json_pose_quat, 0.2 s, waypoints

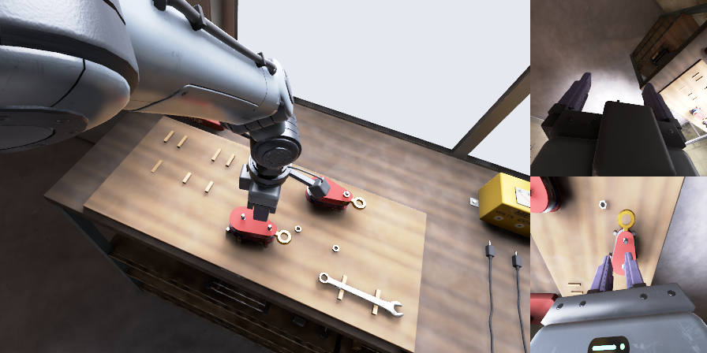R 201 -686 111, 0 0 -100, -97 22 0, 24. L 527 -7 349, 0 0 -100, 0 -100 0, 94. Camera -86 -631 632, 57 -10 -82, -5 -99 9
{"right": {"position": [0.201, -0.686, 0.111], "rotation": [0.001, -0.623, 0.782, 0.000], "gripper": 0.024}, "left": {"position": [0.527, -0.007, 0.349], "rotation": [0.000, 1.000, 0.000, 0.000], "gripper": 0.094}}

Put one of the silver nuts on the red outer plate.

{"right": {"position": [0.199, -0.708, 0.111], "rotation": [0.001, -0.676, 0.737, 0.000]}}
